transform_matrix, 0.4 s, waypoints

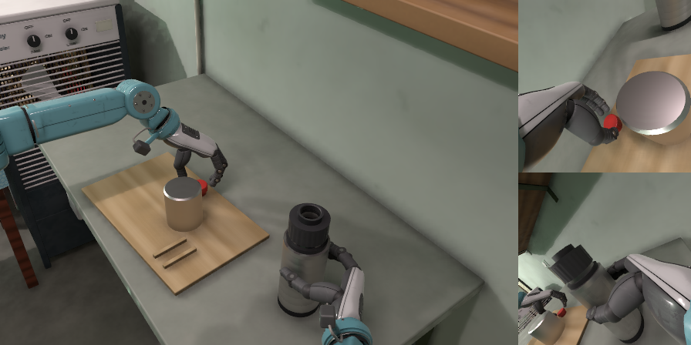R 621 47 104, 1 98 -17, 100 -1 0, 64, tips 15 9 124, 21 88 126, 4 88 125. L 649 379 45, 0 0 -100, -88 47 0, 36, tips 15 -24 123, 21 -73 125, 4 -76 125. Camera 217 -274 673, 54 58 -61, 75 -65 4
right matrix: -0.002 1.000 0.011 0.621 0.174 -0.011 0.985 0.047 0.985 0.004 -0.174 0.104; gripper: 0.064; thumb: 0.015 0.009 0.124; index: 0.021 0.088 0.126; middle: 0.004 0.088 0.125
left matrix: -0.468 -0.884 0.001 0.649 -0.884 0.468 0.000 0.379 -0.001 -0.001 -1.000 0.045; gripper: 0.036; thumb: 0.015 -0.024 0.123; index: 0.021 -0.073 0.125; middle: 0.004 -0.076 0.125

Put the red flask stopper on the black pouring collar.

right matrix: -0.004 1.000 0.011 0.621 0.174 -0.010 0.985 0.047 0.985 0.006 -0.174 0.104; gripper: 0.050; thumb: 0.017 0.046 0.117; index: 0.020 0.064 0.123; middle: 0.005 0.074 0.123
left matrix: -0.468 -0.884 0.001 0.650 -0.884 0.468 0.000 0.378 -0.001 -0.001 -1.000 0.034; gripper: 0.044; thumb: 0.015 -0.017 0.125; index: 0.021 -0.076 0.126; middle: 0.004 -0.077 0.126
